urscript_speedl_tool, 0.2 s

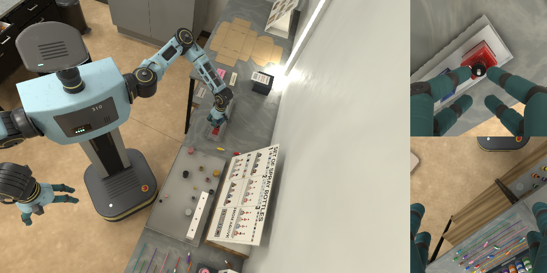R -369 799 189, 0 100 0, 85 0 52, 112, tips 19 -66 131, 19 66 131, -19 66 131, -19 -66 131. L 200 1098 735, 0 100 0, -84 0 -54, 15, tips 19 16 131, 19 -16 131, -19 -15 131, -19 15 131. Base. Camera 1198, 11 86 50, 99 -13 0

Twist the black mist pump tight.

speedl(in_tool([0.000, 0.000, 0.000, 0.00, 0.00, 0.00]), a=5) # right
rq_move(0) # right
set_thumb([0.000, 0.000, 0.000]) # right
set_index([0.000, 0.000, 0.000]) # right
set_middle([0.000, 0.000, 0.000]) # right
set_ring([0.000, 0.000, 0.000]) # right
speedl(in_tool([0.006, 0.036, 0.001, 0.00, 0.00, -2.05]), a=5) # left
rq_move(218) # left
set_thumb([0.000, 0.000, 0.000]) # left
set_index([0.000, 0.000, 0.000]) # left
set_middle([0.000, 0.000, 0.000]) # left
set_ring([0.000, 0.000, 0.000]) # left
set_base([0.000, 0.000, 0.00])
